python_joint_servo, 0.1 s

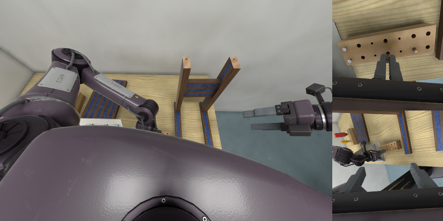R joints 95 104 -80 136 -69 46 -43, 306 -227 383, 0 71 -70, 0 -70 -71, 90. L joints 74 36 -119 130 -67 -34 1, 222 126 86, 0 0 -100, 0 -100 0, 6. Torso joints 758. Base. Camera 113 14 727, 42 11 -90, 25 -97 0
right.servo_j([1.653, 1.807, -1.402, 2.371, -1.204, 0.795, -0.753])
right.gripper.move(0.090)
left.servo_j([1.297, 0.632, -2.083, 2.277, -1.171, -0.599, 0.012])
left.gripper.move(0.006)
torso.move(0.758)
base.move(0.000, 0.000, 0.000)

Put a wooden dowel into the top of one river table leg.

right.servo_j([1.652, 1.808, -1.404, 2.371, -1.203, 0.794, -0.755])
left.servo_j([1.357, 0.634, -2.046, 2.347, -1.242, -0.540, 0.097])
left.gripper.move(0.000)
torso.move(0.759)
